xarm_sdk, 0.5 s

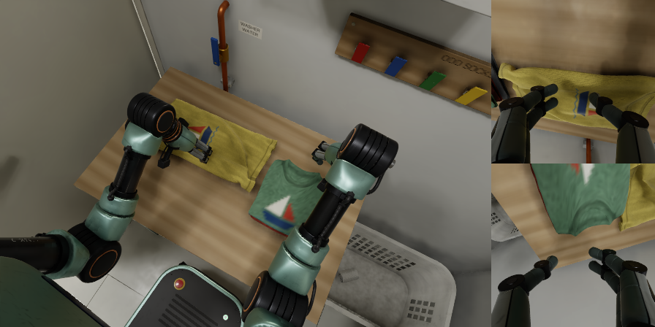R 614 -157 956, 29 9 -95, 13 98 13, 46, tips 0 -32 145, 12 31 147, -12 31 147. L 485 181 884, 22 -11 -97, -9 99 -13, 46, tips 0 32 145, 12 -31 146, -12 -31 146. Base. Camera 254 -116 1608, 35 20 -91, 54 -84 2
right.set_servo_cartesian([613.9, -156.6, 955.8, 172.2, 15.8, 170.1])
right.set_gripper_position(310)
right.move_thumb(0.0, -31.7, 145.5)
right.move_index(11.5, 31.3, 146.6)
right.move_middle(-11.5, 31.5, 146.8)
left.set_servo_cartesian([485.4, 181.2, 883.9, -172.3, 12.0, -173.0])
left.set_gripper_position(309)
left.move_thumb(0.0, 32.3, 145.4)
left.move_index(11.5, -30.5, 146.2)
left.move_middle(-11.5, -30.5, 146.5)
base.move(0.0, 0.0, 0.0)

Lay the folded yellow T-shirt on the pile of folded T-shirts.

right.set_servo_cartesian([613.0, -156.8, 949.7, 172.3, 15.8, 170.1])
right.set_gripper_position(307)
right.move_thumb(0.0, -32.4, 145.4)
right.move_index(11.5, 31.0, 146.5)
right.move_middle(-11.5, 31.2, 146.8)
left.set_servo_cartesian([485.5, 181.3, 877.4, -172.2, 12.1, -173.0])
left.set_gripper_position(312)
left.move_thumb(0.0, 31.9, 145.7)
left.move_index(11.5, -30.6, 146.1)
left.move_middle(-11.5, -31.4, 146.2)
base.move(0.0, -0.1, 0.0)
